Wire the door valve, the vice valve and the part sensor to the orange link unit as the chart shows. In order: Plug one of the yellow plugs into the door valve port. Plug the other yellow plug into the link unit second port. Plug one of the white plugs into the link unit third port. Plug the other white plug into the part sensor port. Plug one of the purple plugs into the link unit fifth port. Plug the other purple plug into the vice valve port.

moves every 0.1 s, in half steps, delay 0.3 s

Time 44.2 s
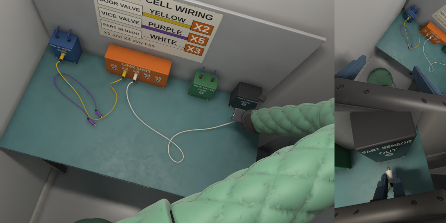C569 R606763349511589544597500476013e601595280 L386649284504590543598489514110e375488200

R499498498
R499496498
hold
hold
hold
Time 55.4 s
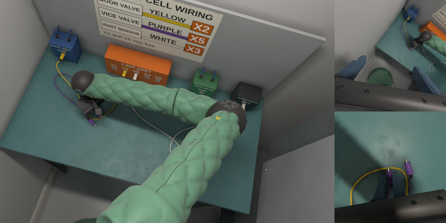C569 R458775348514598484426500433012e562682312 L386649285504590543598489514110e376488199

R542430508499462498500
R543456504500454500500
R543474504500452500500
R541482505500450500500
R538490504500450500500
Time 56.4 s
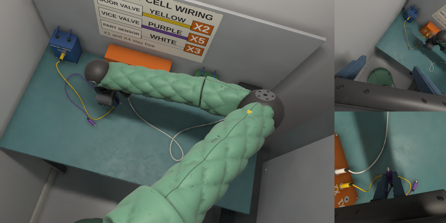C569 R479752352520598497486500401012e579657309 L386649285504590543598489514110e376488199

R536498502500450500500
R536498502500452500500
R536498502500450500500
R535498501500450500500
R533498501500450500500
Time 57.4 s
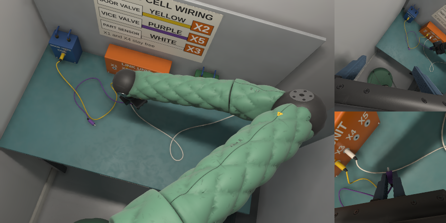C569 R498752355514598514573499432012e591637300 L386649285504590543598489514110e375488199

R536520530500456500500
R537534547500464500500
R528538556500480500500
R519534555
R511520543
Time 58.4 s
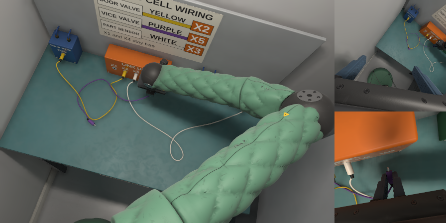C569 R513764372505598519597500475012e592636299 L386649285504590543598489514110e375488199

R503500503
R508500510500498500500
R513500516
R515498520
R510496518
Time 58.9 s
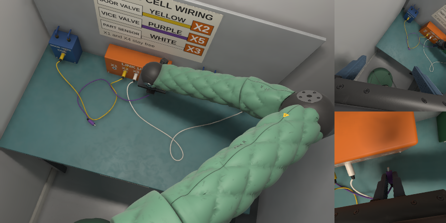C569 R513764373505598520597500475012e592636299 L386649285504590543598489514110e375488199

R507496517
R504496516
R504496514
R504498516
R504498516
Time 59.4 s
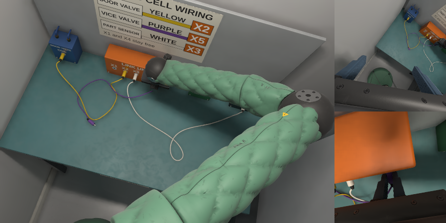C569 R516764378505598519597500476012e591637300 L386649285504590543598489514110e375488199

hold
R502498510
hold
hold
R500498500
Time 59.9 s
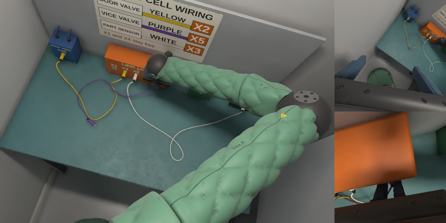C569 R517764381505598519597500476013e591638300 L386649284504590543598489514110e376488200

R498498496
hold
hold
hold
R498498496500500500517
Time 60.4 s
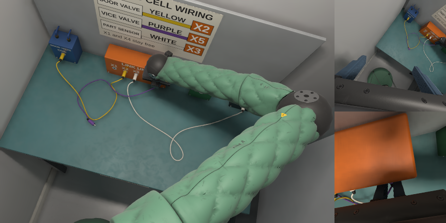C569 R517764381505598519597500476013e591638300 L386649285504590543598489514110e375488200

hold
hold
hold
R500494496
R500484494
R497472493
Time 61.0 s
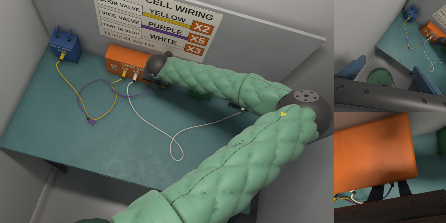C569 R517764381505598519597500476030e591638300 L386649285504590543598489514110e375488199

R494452490
R489438483500508500500
R468440474502526499500
R444454465504544498500
R433478463504552498500
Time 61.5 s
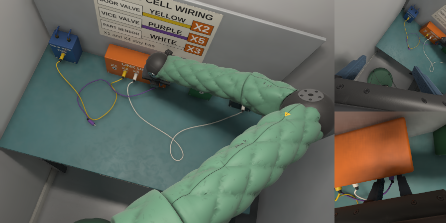C569 R516759380505598519597500476030e592634299 L386649285504590543598489514110e375488199

R432492466506556498500e471550529
R432498466505556496500
R433498465503556497500
R434502460503558497500
R431500459503558497500
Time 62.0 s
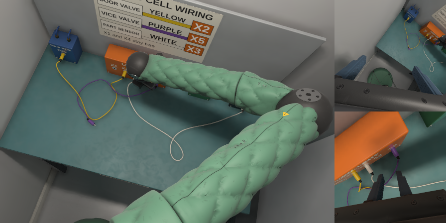C569 R501750371515597519577500436030e588640304 L386649285504590543598489514110e375488200

R432498461502556495500
R432498461502556495500
R432498461502556495500
R432500461500556496500
R430500462500556496500
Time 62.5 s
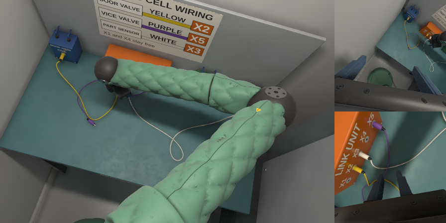C569 R483750362526596509534500406030e576658311 L386649285504590543598489514110e376488199

R430498462500556496500
R432498461500556494500
R429500460500556494500
R430506458498556496500
R436516460498552496500
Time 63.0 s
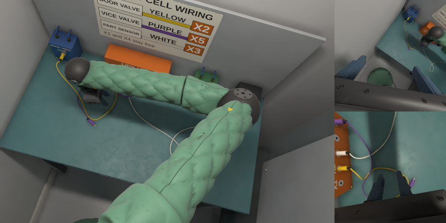C569 R464751352531595494481500402030e562675317 L386649285504590543598489514110e376488199

R451536466498542496500
R471552473499528498500
R491544484500514500500
R501528491
R500510496
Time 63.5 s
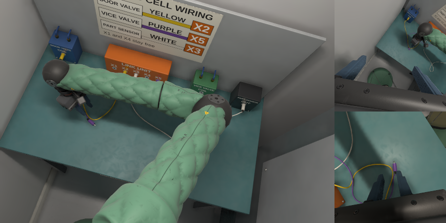C569 R448757343529593478440500420030e550689316 L386649285504590543598489514110e376488199

R498500496
hold
hold
R506502493
R514510488500500500495
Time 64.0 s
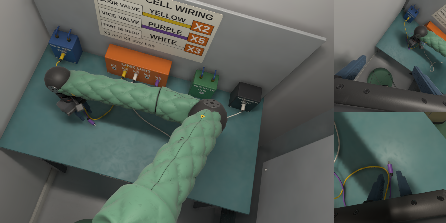C569 R448763341528593477437500422030e550690315 L386649285504590543598489514110e376488199

R526520478
R533530471500498500491
R533534471
R529534475
R517532484
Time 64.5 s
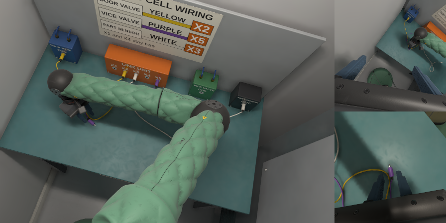C569 R450766339528593477437500422025e553690314 L386649285504590543598489514110e376488199

R508528492
R499518498
R494508500
R489500505
R486498508
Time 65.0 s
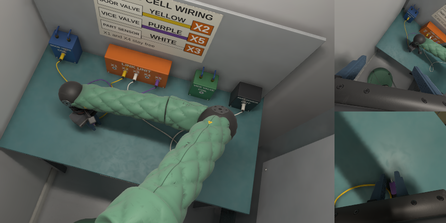C569 R457775334528593477438500422021e557690310 L386649285504590543598489514110e376488199

R483496511
R481496512
R481496512
R486498508
R491498504
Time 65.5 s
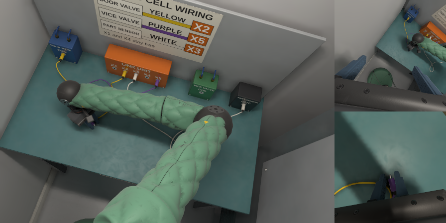C569 R454777337528593477438500422021e553692312 L386649285504590543598489514110e376488199

hold
hold
R500496496501500502479
hold
hold
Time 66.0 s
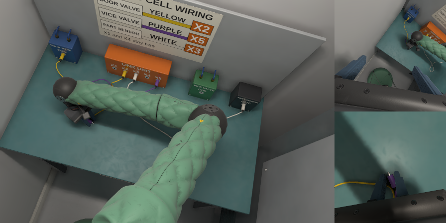C569 R451777339528593477438500422021e551693312 L386649285504590543598489514110e376488199

hold
hold
hold
R499496498
hold
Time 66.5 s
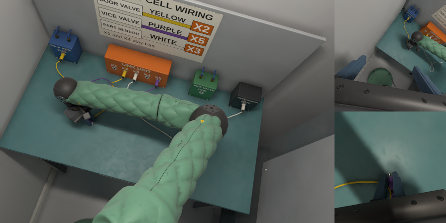C569 R451777339528593477438500422012e551693312 L386649285504590543598489514110e376488199

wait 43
R499494492
R498492484
R497494477501500497500
R496496474
R494498476
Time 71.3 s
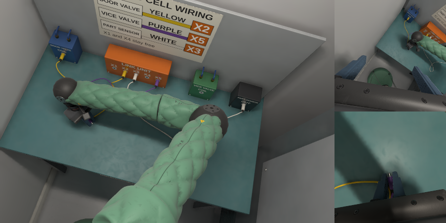C569 R451776337528593478438500422012e551693312 L386649285504590543598489514110e376488199

R497500482
R498500490
R498498496500502500510
hold
hold
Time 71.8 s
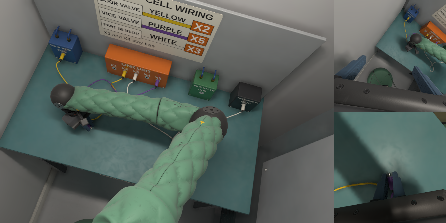C569 R450777333529593478438501422012e551694311 L386649285504590543598489514110e376488199

hold
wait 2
R494496500501504502500
R489496505501506502500
R485498506500506500500
R487498505
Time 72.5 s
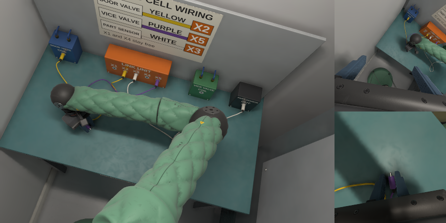C569 R450777333528593477436500423022e551694311 L386649285504590543598489514110e376488199

R493496503500500500500
R497496499
hold
R500498496500500500477
hold
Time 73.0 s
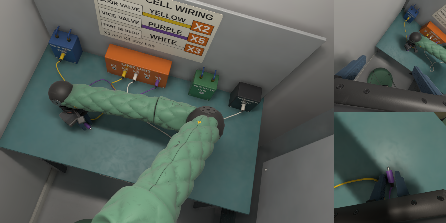C569 R447777335527593476434500425022e549695312 L386649285504590543598489514110e376488199

hold
hold
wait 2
R502486499
R506474500
R511452500
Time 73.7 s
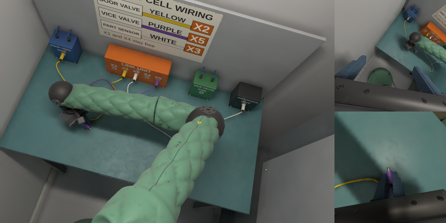C569 R447777335527593476434500425012e549695312 L386649285504590543598489514110e376488199

R517432499
R529414501500494500500
R545410503500486500500
R567422505499472498500
R585450506499460498500
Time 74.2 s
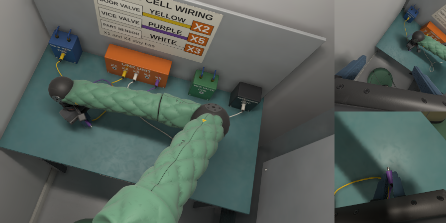C569 R450767335527593477434500425012e553691313 L386649285504590543598489514110e376488199

R594472506500452500500
R591490505500450500500
R587496505499450498500
R587498507499450498500
R589498506500450500500
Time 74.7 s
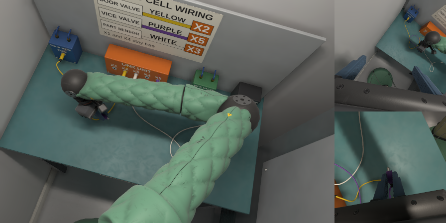C569 R471751337533593487464500407012e572668310 L386649285504590543598489514110e376488199

R589498506500450500500
R587498505500452500500
R587498505500452500500
R586498503500450500500
R587498505500450500500
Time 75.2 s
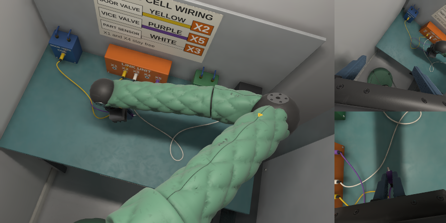C569 R495752340536593503511500401012e587647303 L386649285504590543598489514110e375488199

R585498506501450502500
R585498506501450502500
R585496506502450499500
R586496503502450499500
R584496504500450500500
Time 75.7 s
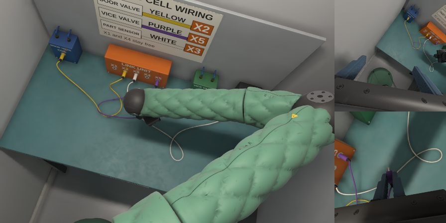C569 R519752342530593519554500416012e597622294 L386649285504590543598489514110e375488200

R584498504500450500500
R586500508500450500500
R583506511500452500500
R574522532500460500500
R559538553500472500500
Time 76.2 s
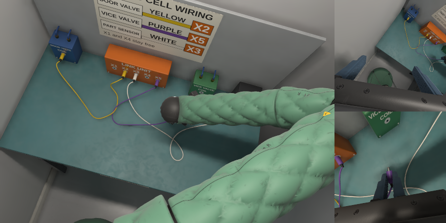C569 R540752343520593531585500447012e599603288 L386649285504590543598489514110e375488200

R541542561500486500500
R522534558
R511518541
R504504524
R501496508
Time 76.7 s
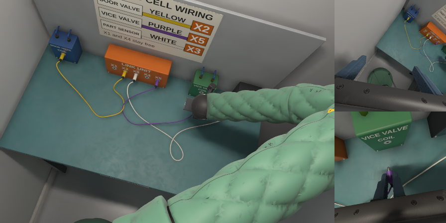C569 R559761356509593535597500476012e598603289 L386649285504590543598489514110e375488200

hold
hold
R499496498
R500498500
R506498504
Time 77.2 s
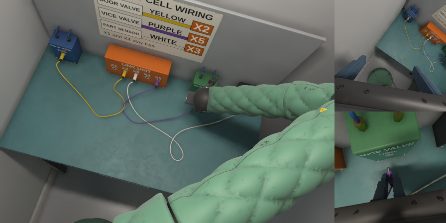C569 R560763361509593535597500476012e598605289 L386649284504590543598489514110e375488200

R510498509
R512498514
R513498516
R511496517
R508496514
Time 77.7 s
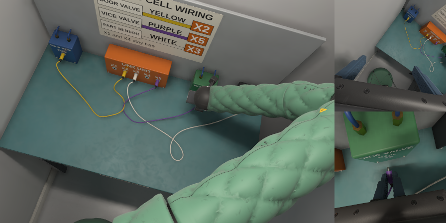C569 R561763363509593535597500476012e598605290 L386649285504590543598489514110e375488200

R505496513
R504496514
R504496516500502500500
R504496516
hold
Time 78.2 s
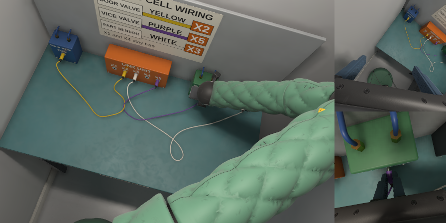C569 R564763367509593535597500476012e598606290 L386649285504590543598489514110e375488200

R504498509
hold
hold
R501498502
R499498498
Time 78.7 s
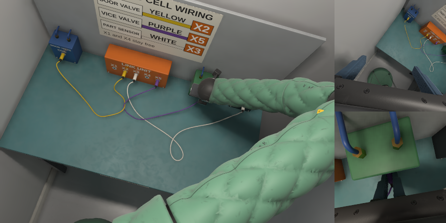C569 R564763369509594534597500475012e598607291 L386649285504590543598489514110e375488200

hold
hold
hold
R499498498500500500518
hold
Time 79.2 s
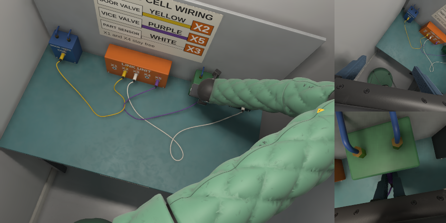C569 R564763369509594534597500475012e598607291 L386649285504590543598489514110e375488200

hold
hold
R500492494
R499484492
R498474490
